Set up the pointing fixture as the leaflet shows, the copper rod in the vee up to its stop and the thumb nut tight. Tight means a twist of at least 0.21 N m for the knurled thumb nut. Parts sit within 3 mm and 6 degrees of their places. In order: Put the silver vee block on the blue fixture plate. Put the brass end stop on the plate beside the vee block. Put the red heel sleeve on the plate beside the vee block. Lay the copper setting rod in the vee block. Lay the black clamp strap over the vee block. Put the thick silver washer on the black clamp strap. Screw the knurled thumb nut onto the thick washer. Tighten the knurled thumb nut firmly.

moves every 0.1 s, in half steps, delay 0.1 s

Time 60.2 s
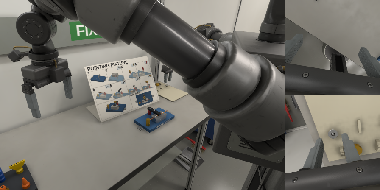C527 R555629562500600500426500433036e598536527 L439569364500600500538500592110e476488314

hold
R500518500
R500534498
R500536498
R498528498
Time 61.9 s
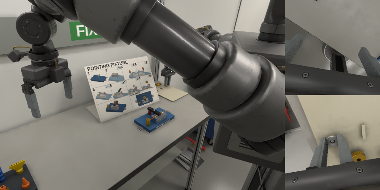C527 R554636562500600500426500433020e597539526 L439569364500600500538500592110e476488314

R500486500
R500462498
R495446478
R491448440
R484458408
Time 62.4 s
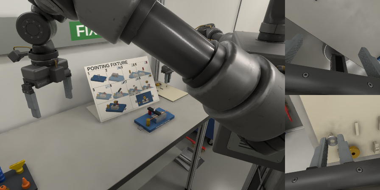C527 R554628559500600500426500433020e599536527 L439569365500600500538500592110e476488314

R482472392
R479482386498498500500
R479484384e498488498
R479484384
R477484384
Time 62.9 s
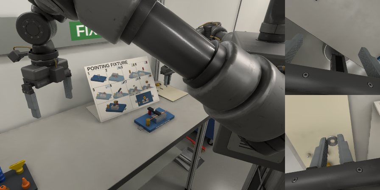C527 R548622530499600501426500432020e606533527 L439569364500600500538500592110e476488314

R473486385
R469486387e440484493
R465484385e426468490
R463484387498498498500e414462484
R459484387
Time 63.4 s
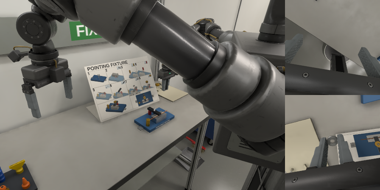C527 R541617500499600501426500432020e594528526 L439568364500600500538500592110e476488314

R457484389
R455484391
R456486393
R458486395e397478446
R460488403e405480440
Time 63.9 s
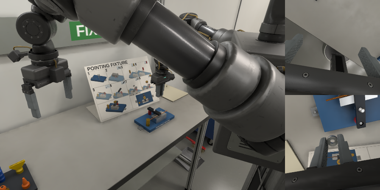C527 R529613471500600500427500432020e566522517 L439569364500600500538500592110e476488314

R468496423e425490448
R479510448
R489512474
hold
R500502500
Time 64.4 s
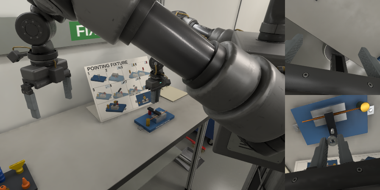C527 R523614456500600500427500432020e548521505 L439569364500600500538500592110e476488314

hold
hold
R500518500
R500538500
R502542500
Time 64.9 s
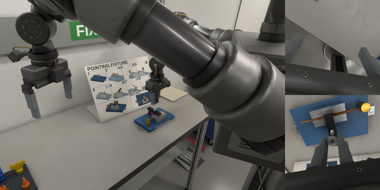C527 R523616456500600500427500432020e548522505 L439569364500600500538500592110e476488314

R500532500
R500524500
R502518500
R502518500
R500522500
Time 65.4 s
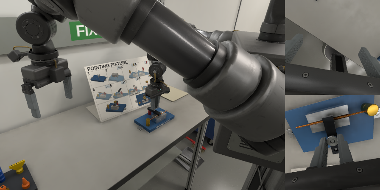C527 R523624456500600500427500432020e547529505 L439569364500600500538500592110e476488314

R498514500
hold
hold
R500500500500500500526
hold
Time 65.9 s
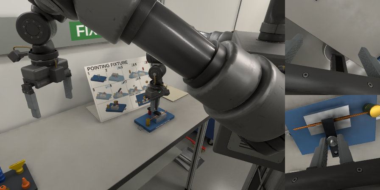C527 R523626456500600500427500432020e546531505 L439569364500600500538500592110e476488314

hold
hold
hold
hold
R502496500
R502472500
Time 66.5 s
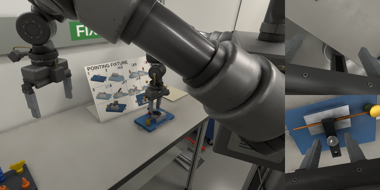C527 R523626456500600500427500432046e546531505 L439569364500600500538500592110e476488314

R506448506500498500500
R535452533500484500500
R567474562500470500500e583478552
R588494582500464500500e609494563
R592504588500462500500e628508567
